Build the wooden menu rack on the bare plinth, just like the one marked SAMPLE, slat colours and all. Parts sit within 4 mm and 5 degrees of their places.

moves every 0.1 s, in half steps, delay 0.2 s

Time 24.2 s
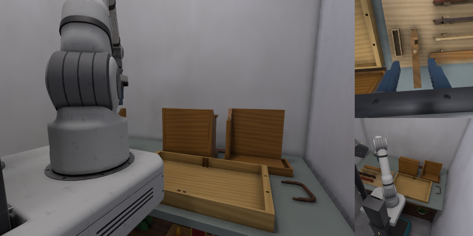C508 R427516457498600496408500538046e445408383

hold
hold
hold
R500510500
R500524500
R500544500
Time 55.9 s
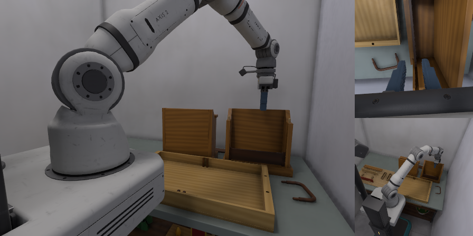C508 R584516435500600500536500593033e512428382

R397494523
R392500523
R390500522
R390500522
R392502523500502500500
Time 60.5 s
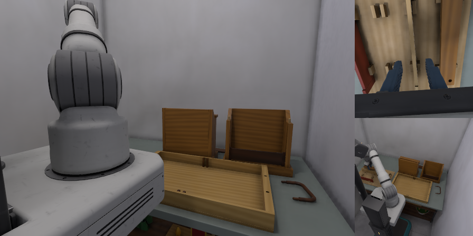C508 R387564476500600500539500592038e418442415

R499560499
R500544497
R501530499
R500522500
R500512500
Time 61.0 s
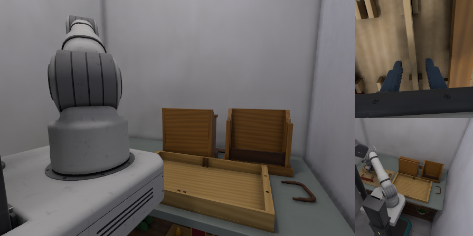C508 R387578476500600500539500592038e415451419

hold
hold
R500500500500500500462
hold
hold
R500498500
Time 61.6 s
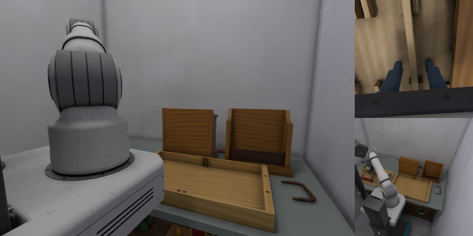C508 R387580476500600500539500592037e415452420

hold
hold
hold
hold
hold
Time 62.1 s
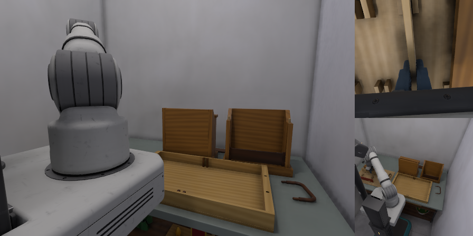C508 R387580476500600500539500592007e415452420

hold
R500486500
R500470500
R500444500
R500424500
R500404500
R500396500
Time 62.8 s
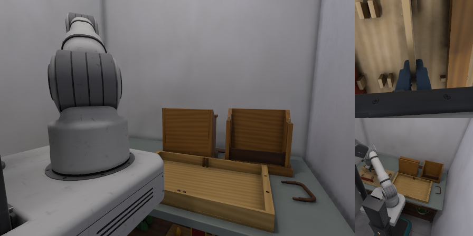C508 R387569476500600500539500592007e417446417

R500390500
R500390500
R500388500500498500500
R500388500
R500388500
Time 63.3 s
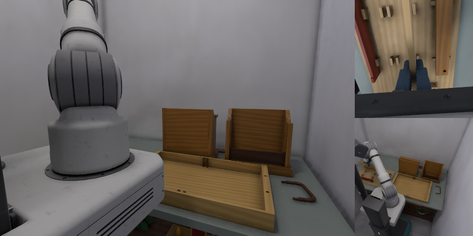C508 R387541476500600501539500592007e421431407

R503390500
R520400497
R541414492
R568440485499500501500
R589464480
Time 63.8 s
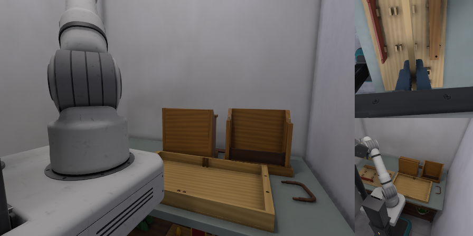C508 R391514475500600501538499592007e428420397

R604484478
R608494477
R608498477500498500500
R608500477
R610500478
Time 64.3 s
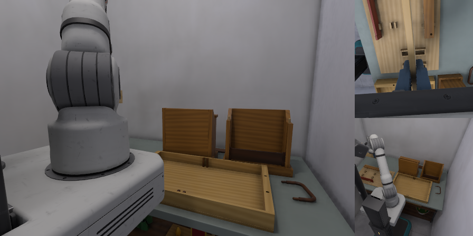C508 R417509470498600500538500593007e441411389

R610500475
R608498477
R608498477
R608498477
R608500477
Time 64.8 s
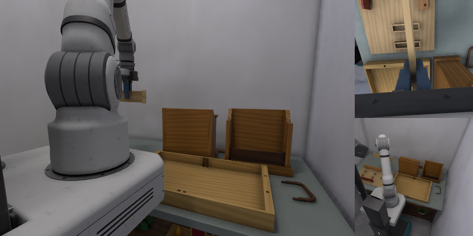C508 R446509464498600500537500593007e452407382

R608500477
R608500477
R608498477
R608498477501498499500
R608498477
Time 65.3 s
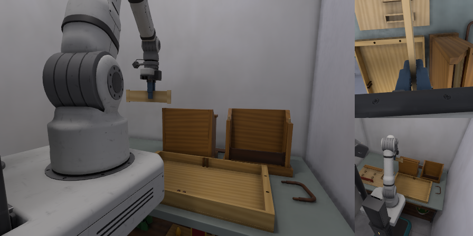C508 R474510458498600500537501593007e461405378

R608500477500500500500
R610500478
R610500478
R608500477
R610500475
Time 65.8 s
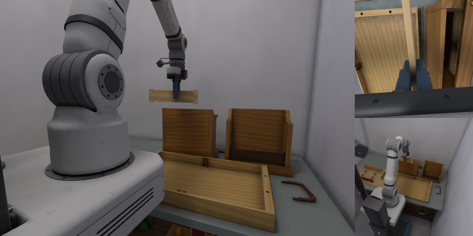C508 R503509452498600501537500593007e471406377

R608498477
R608500477500498500500
R608500477
R608500477
R610500478
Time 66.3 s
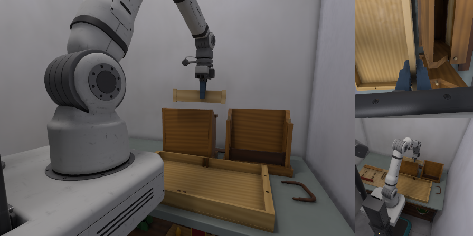C508 R531510446497600501536500593007e483410378

R608500477
R608500477501500499500
R608500477
R610500475
R608500477
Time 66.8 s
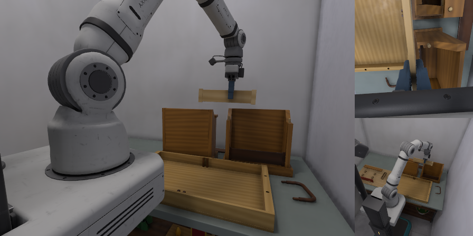C508 R560509440497600501536500593007e498417380

R601506478
R589514480
R563528486
R538540492
R517550497
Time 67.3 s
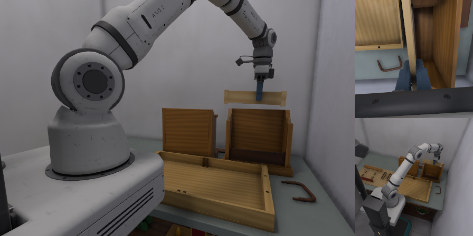C508 R584513435497600501536500593007e513428381

R504552499
R500544500
R500532500
R499518499
hold
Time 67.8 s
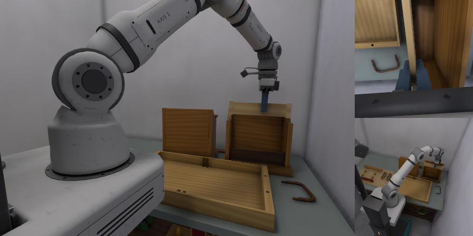C508 R586524434498600501536500593007e517433383

hold
hold
hold
R499504501
R499506501
R500510500
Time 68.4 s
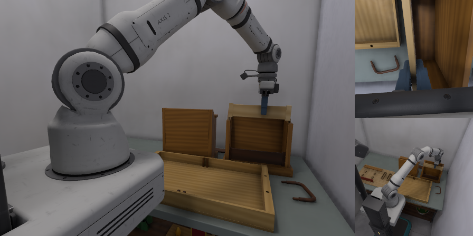C508 R586525434498600501536500593007e517433383

R501508501
R500508500
R500506500501500501500
R500506500
R501506499
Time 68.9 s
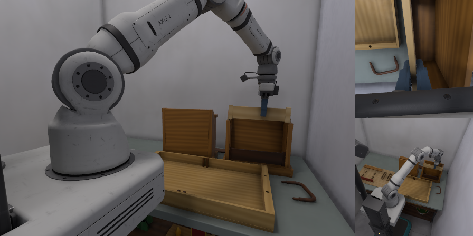C508 R586528435497600501536500593007e518434384

R503504500
R504502499
R506500497
R506502497
R503502500499498499500
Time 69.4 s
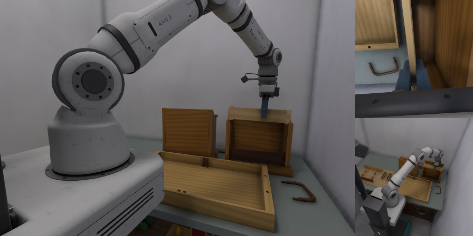C508 R587529434497600502536500593007e519435384

R500502500497498497500
R499502501499500496500
R500504500
R500502500500500497500
hold
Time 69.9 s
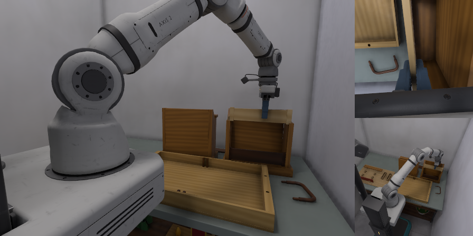C508 R587529434499600500536500593007e518435384

hold
hold
R497510500
R496524501
R496542501
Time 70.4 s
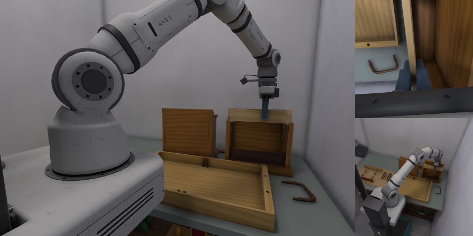C508 R587530434500600500535500594007e518435384

R499554501
R500566500500502500500
R500574500
R500574500
R500568500
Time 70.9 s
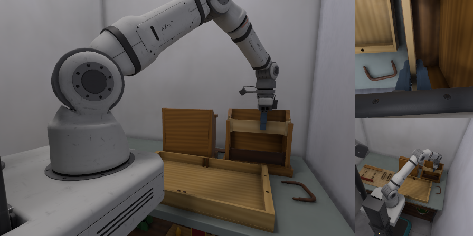C508 R587545434499600500536500593007e522441387

R500552500
R500536500
R500524500
R500518500
R500510500
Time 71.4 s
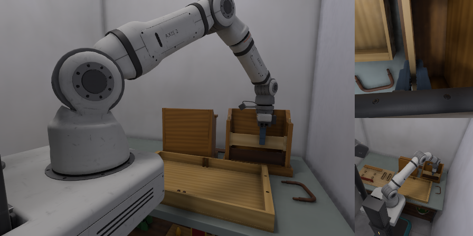C508 R586558434499600500536500593007e525447389

hold
hold
R500500500
hold
hold
hold
